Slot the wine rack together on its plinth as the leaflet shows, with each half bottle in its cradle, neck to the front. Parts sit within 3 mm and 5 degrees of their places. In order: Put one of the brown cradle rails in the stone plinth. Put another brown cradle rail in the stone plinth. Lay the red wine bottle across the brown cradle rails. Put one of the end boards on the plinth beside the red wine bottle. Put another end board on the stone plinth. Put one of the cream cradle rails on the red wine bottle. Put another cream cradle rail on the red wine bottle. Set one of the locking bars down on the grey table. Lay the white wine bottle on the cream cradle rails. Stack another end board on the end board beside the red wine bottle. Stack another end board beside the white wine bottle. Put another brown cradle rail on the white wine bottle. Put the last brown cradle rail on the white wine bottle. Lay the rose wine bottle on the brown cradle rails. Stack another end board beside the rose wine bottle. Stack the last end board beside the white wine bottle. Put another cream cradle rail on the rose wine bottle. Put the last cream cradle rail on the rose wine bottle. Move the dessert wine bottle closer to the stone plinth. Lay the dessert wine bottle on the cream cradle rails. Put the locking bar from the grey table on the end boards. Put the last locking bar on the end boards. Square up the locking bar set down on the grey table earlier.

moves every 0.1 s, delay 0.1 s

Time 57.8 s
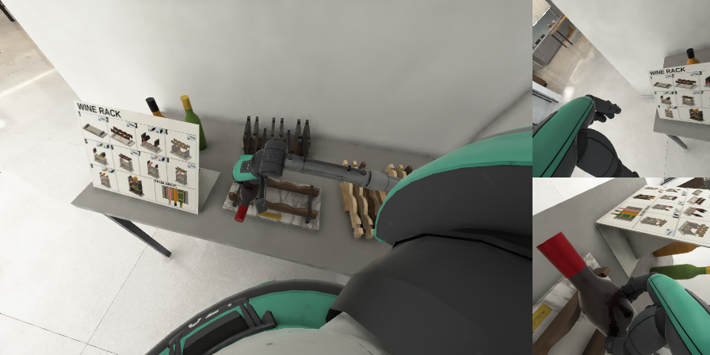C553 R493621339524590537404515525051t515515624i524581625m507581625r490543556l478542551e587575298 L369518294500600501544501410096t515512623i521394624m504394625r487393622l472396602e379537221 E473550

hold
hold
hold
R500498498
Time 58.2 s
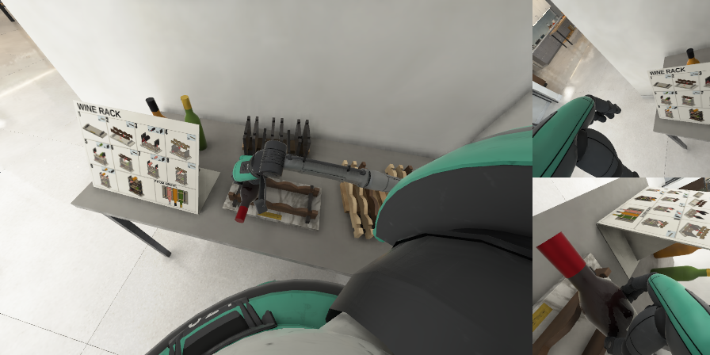C553 R493621339523590537404515525051t515515624i524581625m507581625r490543556l478542551e587575298 L369518294500600501544501410096t515512623i521394624m504394625r487393622l472396602e379537221 E473550

Rt502535491m499482495
hold
R500498499
hold
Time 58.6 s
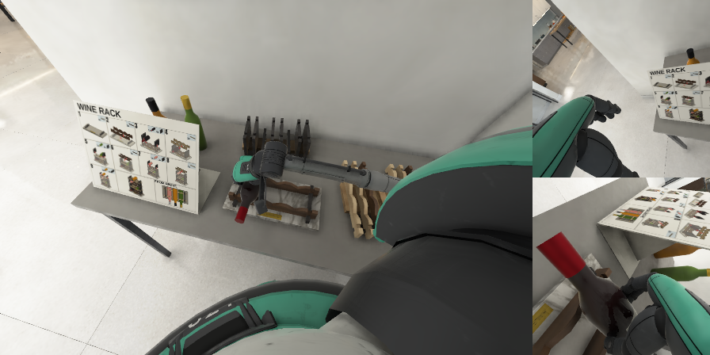C553 R493621338523590537404515525051t515515624i524581625m507581625r490543556l478542551e587575298 L369518294500600501544501410096t515512623i521394624m504394625r487393622l472396602e379537221 E473550

R500499499
R498504498
R497509496501499500500
R498510496
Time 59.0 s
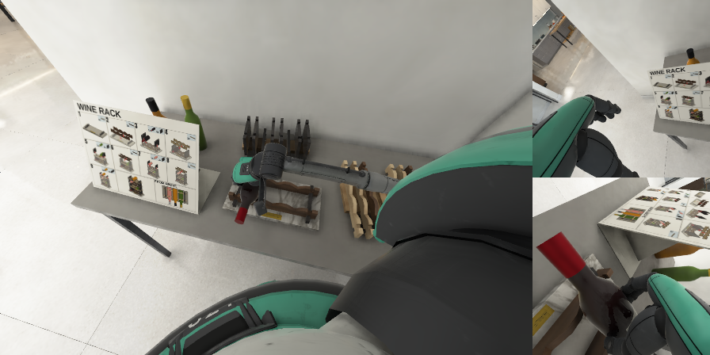C553 R492623338523590537404515525051t515515624i524581625m507581625r490543556l478542551e587575298 L369518294500600501544501410096t515512623i521394624m504394625r487393622l472396602e379537221 E473550

R499508498
R500506499
R500503498
R500500499
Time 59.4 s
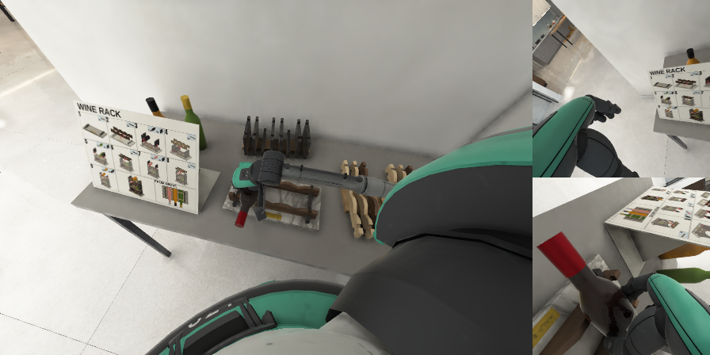C553 R492627337523590538404515524051t515515624i524581625m507581625r490543556l478542551e586577296 L369518294500600501544501410096t515512623i521394624m504394625r487393622l472396602e379537221 E473550

hold
Rt503535491
hold
R500500500t502527494i498487498m499486496
Rt500509499i499496500m500495499
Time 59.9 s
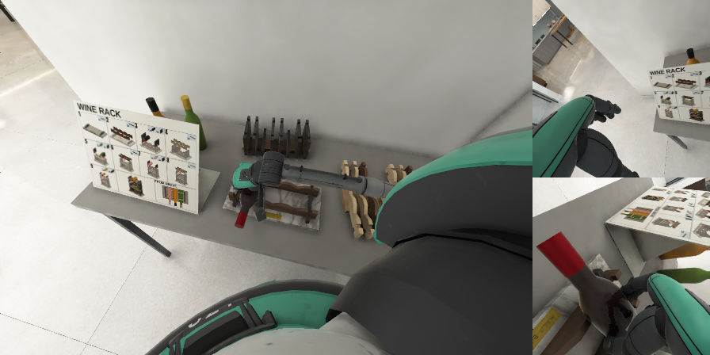C553 R492627337523590538404515524051t516515624i524581625m507581625r490543556l478542551e586577296 L369518294500600501544501410096t515512623i521394624m504394625r487393622l472396602e379537221 E473550

Rt499500500i500501500m500501500
Rt499499500i500501500m500501500
Rt500499500i500501500m500502500
Rt500498500i500502500m500502500
Rt500494499i500505500m500505500r500499501l500499501
Rt500490499i500509500m500509500r500499502l500500503
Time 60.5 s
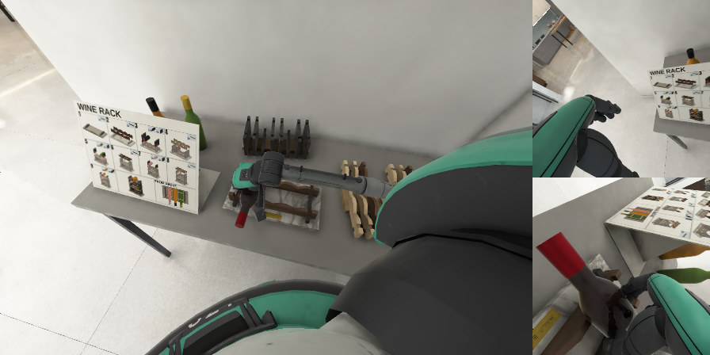C553 R492627338523590538404514524057t515512625i524584625m507584625r490543556l478542551e586577296 L369518294500600501544501410096t515512623i521394624m504394625r487393622l472396602e379537221 E473550

Rt500493500i500506500m500506500r500498506l500499504
Rt500497500i500501500m500501500r500499504l501498506
R500498500r500497504l501498504
R498487500t500501500r500498503l500500502
